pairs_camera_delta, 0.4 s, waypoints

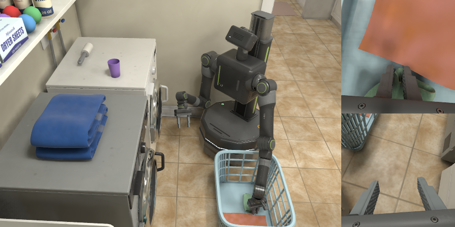R 92 88 2038, 8 100 3, -94 9 -32, 60. L 552 647 1921, 2 83 56, -97 15 -18, 13. Camera 1751, 0 -77 -64

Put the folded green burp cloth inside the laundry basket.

R: position x=+0 y=+0 z=+0 rotation rx=+0.1 ry=-0.1 rz=+0.0 | L: position x=-2 y=-9 z=-3 rotation rx=+0.0 ry=-0.1 rz=+0.0 grip=-1
